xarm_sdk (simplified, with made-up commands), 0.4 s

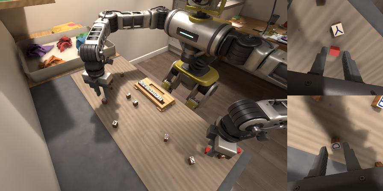R 523 -95 69, 1 0 -100, -59 81 0, 31. L 334 363 50, 0 0 -100, 88 47 0, 31. Base. Camera 640 348 513, -43 -53 -73, -78 62 2
right.set_servo_cartesian([523.2, -94.8, 68.9, -179.7, 0.2, -144.1])
right.set_gripper_position(241)
left.set_servo_cartesian([333.6, 363.5, 50.3, -179.8, -0.1, 117.8])
left.set_gripper_position(239)
base.move(0.0, 0.0, 0.0)

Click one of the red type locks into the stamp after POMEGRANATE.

right.set_servo_cartesian([522.8, -94.5, 69.2, -179.7, 0.2, -144.1])
left.set_servo_cartesian([333.1, 363.6, 33.9, -179.8, 0.0, 118.2])
base.move(-0.1, -0.1, 0.0)
